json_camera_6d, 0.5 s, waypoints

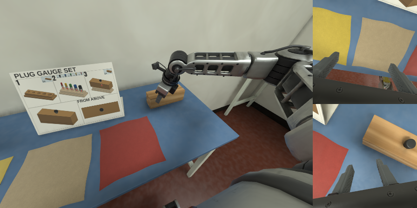R 22 -36 527, -25 50 83, 49 -67 55, 50. L -502 101 249, 0 73 68, 94 -23 25, 110. Base. Head -20 43. Camera 1332, 0 -73 -68
{"right": {"position": [0.022, -0.036, 0.527], "rotation": [-0.834, -0.546, 0.077, 0.492, -0.674, 0.551], "gripper": 0.050}, "left": {"position": [-0.502, 0.101, 0.249], "rotation": [-0.343, -0.640, 0.688, 0.939, -0.233, 0.252], "gripper": 0.110}, "base": [0.000, 0.000, 0.000], "head": [-0.349, 0.749]}

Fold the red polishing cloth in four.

{"right": {"position": [-0.013, 0.029, 0.464], "rotation": [-0.991, -0.046, -0.123, -0.050, -0.732, 0.679], "gripper": 0.050}, "left": {"position": [-0.502, 0.101, 0.249], "rotation": [-0.343, -0.640, 0.688, 0.939, -0.234, 0.252], "gripper": 0.110}, "base": [0.000, 0.000, 0.000], "head": [-0.346, 0.747]}
